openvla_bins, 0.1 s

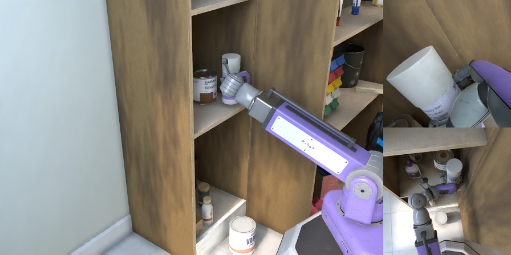R 157 -198 1653, -39 -8 92, 90 -21 37, 60, tips 15 9 123, 21 83 123, 4 84 123, -13 83 119, -28 78 107. Camera 1189, -2 -89 -45

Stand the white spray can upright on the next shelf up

128 128 128 128 128 128 123 128 128 128 128 128 128 128 128 128 128 128 128 128 128 128
